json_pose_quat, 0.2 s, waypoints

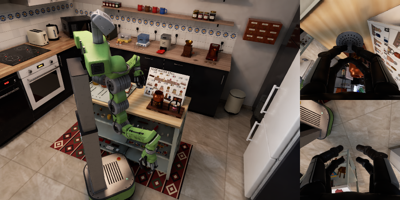R 151 -499 71, -9 -4 -100, 43 -90 0, 31, tips 18 -24 147, 18 23 146, -18 24 147, -18 -24 146. L 460 321 158, 6 -45 -89, 97 24 -6, 7, tips 19 10 147, 18 -13 147, -18 -5 146, -18 6 146. Base. Camera -207 -1132 1109, 39 72 -58, 90 -44 6
{"right": {"position": [0.151, -0.499, 0.071], "rotation": [0.010, 0.974, 0.221, -0.048], "gripper": 0.031, "thumb": [0.018, -0.024, 0.147], "index": [0.018, 0.023, 0.146], "middle": [-0.018, 0.024, 0.147], "ring": [-0.018, -0.024, 0.146]}, "left": {"position": [0.460, 0.321, 0.158], "rotation": [0.163, 0.595, 0.769, -0.164], "gripper": 0.007, "thumb": [0.019, 0.010, 0.147], "index": [0.018, -0.013, 0.147], "middle": [-0.018, -0.005, 0.146], "ring": [-0.018, 0.006, 0.146]}, "base": [0.000, 0.000, 0.000]}

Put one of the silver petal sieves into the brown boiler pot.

{"right": {"rotation": [0.011, 0.974, 0.221, -0.048], "thumb": [0.018, -0.023, 0.147]}, "left": {"position": [0.490, 0.272, 0.183], "rotation": [0.136, 0.639, 0.739, -0.166], "gripper": 0.000, "thumb": [0.019, -0.006, 0.139], "index": [0.018, 0.011, 0.135], "middle": [-0.018, 0.016, 0.134], "ring": [-0.018, -0.014, 0.134]}}
